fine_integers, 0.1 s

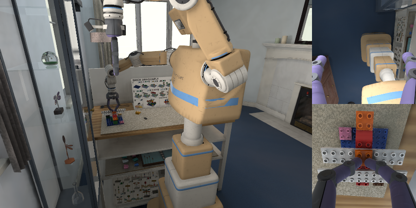R 428 -502 117, 0 0 -100, 100 7 0, 3, tips 0 -12 146, 0 9 145. L 397 183 546, 4 0 -100, 0 -100 0, 126, tips 0 75 146, 0 -74 147. Base. Camera 406 802 641, -22 -91 -35, -97 24 -1
42809,-50224,11733,21419,22947,70,346,0,-1152,14638,0,855,14531,39691,18297,54582,-31406,4,-693,12610,0,7454,14602,0,-7407,14654,0,0,0

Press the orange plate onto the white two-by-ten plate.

42699,-50228,11240,21423,22978,43,330,0,-1026,14560,0,975,14637,39710,18270,54563,-31402,1,-686,12610,0,7454,14602,0,-7407,14654,-9,2,0
